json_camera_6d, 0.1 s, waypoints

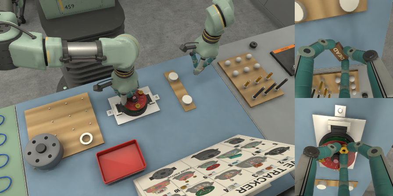R -82 -5 764, -8 51 86, 1 -86 51, 13, tips 0 -15 146, 13 8 145, -12 7 146. L 201 -128 841, -8 51 86, -69 -64 32, 27, tips 0 7 146, 27 -12 148, -26 -11 148. Base. Camera 721, 8 -51 -86
{"right": {"position": [-0.082, -0.005, 0.764], "rotation": [-0.997, -0.053, -0.061, 0.014, -0.859, 0.511], "gripper": 0.013, "thumb": [0.000, -0.015, 0.146], "index": [0.013, 0.008, 0.145], "middle": [-0.012, 0.007, 0.146]}, "left": {"position": [0.201, -0.128, 0.841], "rotation": [-0.715, 0.570, -0.405, -0.695, -0.644, 0.320], "gripper": 0.027, "thumb": [0.000, 0.007, 0.146], "index": [0.027, -0.012, 0.148], "middle": [-0.026, -0.011, 0.148]}, "base": [0.000, 0.000, 0.000]}

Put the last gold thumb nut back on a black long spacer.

{"right": {"position": [-0.083, -0.005, 0.765], "rotation": [-0.446, -0.788, 0.425, 0.891, -0.347, 0.293], "gripper": 0.000, "thumb": [0.000, -0.009, 0.143], "index": [0.005, 0.003, 0.141], "middle": [-0.004, 0.002, 0.141]}, "left": {"position": [0.200, -0.128, 0.841], "rotation": [-0.720, 0.564, -0.405, -0.689, -0.650, 0.320], "gripper": 0.011, "thumb": [0.001, 0.005, 0.145], "index": [0.005, -0.007, 0.141], "middle": [-0.005, -0.006, 0.140]}, "base": [0.000, 0.000, 0.000]}
